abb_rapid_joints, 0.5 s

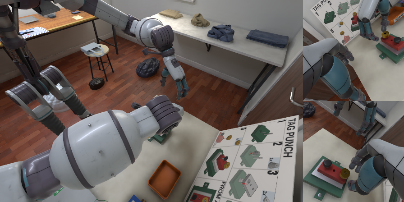R joints 76 30 -73 91 80 -58 -24, 691 46 80, 0 0 -100, 23 97 0, 31, tips 19 33 153, 34 84 155, 9 85 155. L joints 42 52 -33 119 47 -71 22, 632 234 118, 0 0 -100, -92 39 0, 97, tips 21 0 153, 30 -117 154, 6 -117 154. Torso joints 537. Base. Camera 750 -295 607, -26 62 -74, 91 42 3
T_ROB_R: MoveAbsJ [75.6,30.3,-73.1,90.9,80.1,-57.5,-24.2], vmax, fine, tool0;
T_ROB_R: g_MoveTo 30.6;
T_ROB_R: Set_thumb [18.5,33.4,152.6];
T_ROB_R: Set_index [33.8,84.3,154.8];
T_ROB_R: Set_middle [9.3,84.5,154.6];
T_ROB_L: MoveAbsJ [42.1,52.0,-33.4,118.5,47.3,-71.0,21.7], vmax, fine, tool0;
T_ROB_L: g_MoveTo 96.8;
T_ROB_L: Set_thumb [21.4,0.4,153.4];
T_ROB_L: Set_index [29.9,-116.8,154.3];
T_ROB_L: Set_middle [5.9,-116.8,154.4];
Set_torso [536.7];
Set_base [0.0,0.0,0.0];

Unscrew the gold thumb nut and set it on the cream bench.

T_ROB_R: MoveAbsJ [73.9,34.6,-73.1,97.8,78.2,-56.9,-21.3], vmax, fine, tool0;
T_ROB_R: g_MoveTo 23.2;
T_ROB_R: Set_thumb [21.0,31.7,152.7];
T_ROB_R: Set_index [33.7,82.1,154.1];
T_ROB_R: Set_middle [9.2,84.0,154.7];
T_ROB_L: MoveAbsJ [42.1,52.0,-33.4,118.7,47.2,-71.1,21.8], vmax, fine, tool0;
T_ROB_L: g_MoveTo 97.1;
T_ROB_L: Set_thumb [21.6,0.8,153.4];
T_ROB_L: Set_index [29.8,-116.9,154.3];
T_ROB_L: Set_middle [5.9,-117.0,154.4];
Set_base [-0.2,0.0,0.0];
